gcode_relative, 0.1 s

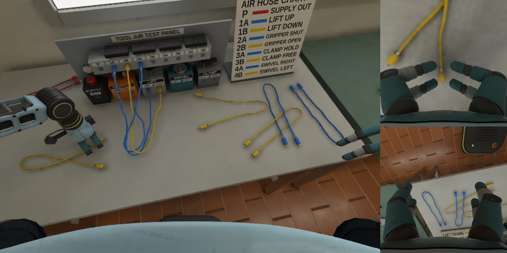R 302 -450 191, 0 0 -100, 0 100 0, 112, tips 19 -66 131, 19 66 131, -19 66 131, -19 -66 131. L 406 345 16, -1 1 -100, 78 62 0, 20, tips 19 18 109, 19 -19 109, -19 -18 109, -19 18 109. Base. Head 0 60. Camera 119 -1 615, 51 0 -86, 0 -100 0

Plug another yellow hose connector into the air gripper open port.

T2 G91 G1 X-0.5 Y-0.1 Z-5.5 A0.0 B0.0 C0.0 S12.1
T2 M100 (thumb) 0.0 -1.9 0.0
T2 M100 (index) 0.0 1.8 0.0
T2 M100 (middle) 0.0 2.1 0.0
T2 M100 (ring) 0.0 -2.1 0.0
